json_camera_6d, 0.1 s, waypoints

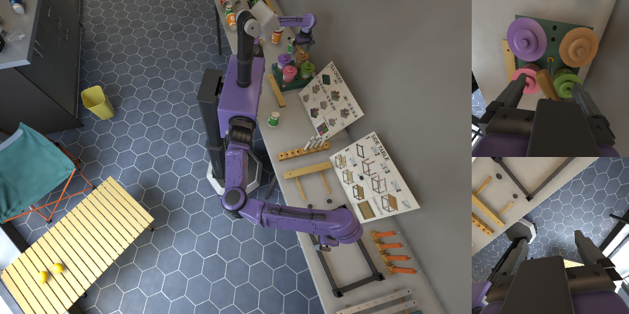R 298 276 788, 0 41 91, -17 90 -40, 94. L 429 -708 1453, 1 41 91, 98 -18 7, 94. Base. Camera 1264, 0 -41 -91
{"right": {"position": [0.298, 0.276, 0.788], "rotation": [0.986, 0.152, -0.071, -0.168, 0.899, -0.404], "gripper": 0.094}, "left": {"position": [0.429, -0.708, 1.453], "rotation": [-0.192, -0.895, 0.404, 0.981, -0.178, 0.072], "gripper": 0.094}, "base": [0.000, 0.000, 0.000]}

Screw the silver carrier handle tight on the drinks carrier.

{"right": {"position": [0.299, 0.276, 0.788], "rotation": [0.987, 0.145, -0.069, -0.161, 0.900, -0.405], "gripper": 0.094}, "left": {"position": [0.428, -0.708, 1.452], "rotation": [-0.691, -0.658, 0.298, 0.722, -0.633, 0.278], "gripper": 0.094}, "base": [0.000, 0.000, 0.000]}
